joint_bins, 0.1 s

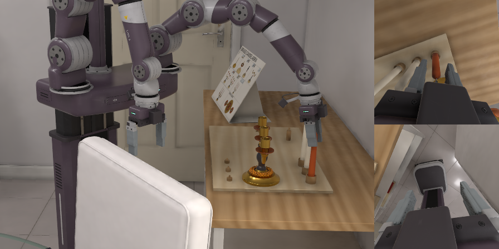R joints -14 7 42 114 0 17 14, 327 -123 196, 0 0 -100, 0 -100 0, 94. L joints 19 52 21 64 2 32 -7, 578 367 158, 20 5 -98, 24 -97 0, 40. Torso joints 811. Base. Camera 1423 -1092 751, -66 68 -32, 71 70 2

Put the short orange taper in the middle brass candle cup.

128 128 128 128 128 128 128 255 128 128 128 128 128 128 128 0 128 128 128 128
